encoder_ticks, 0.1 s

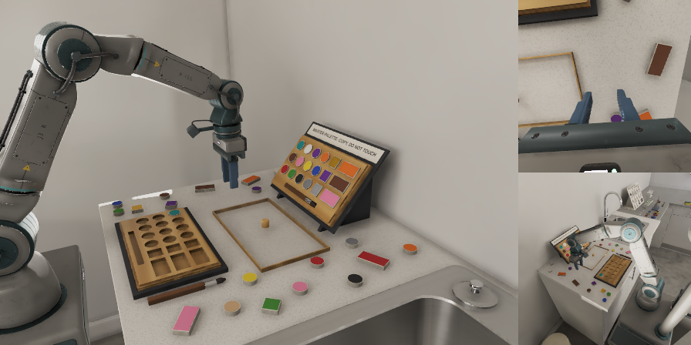R joints 2 23 14 94 -6 64 15, 562 82 58, -1 0 -100, 0 100 0, 40. Torso joints 430. Base. Camera 248 -816 447, 38 85 -36, 91 -42 -4
2067,2311,2211,3122,1977,2772,2214,40,430,0,0,2048

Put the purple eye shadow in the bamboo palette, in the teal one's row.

2048,2388,2204,3017,1963,2798,2221,40,430,0,0,2048
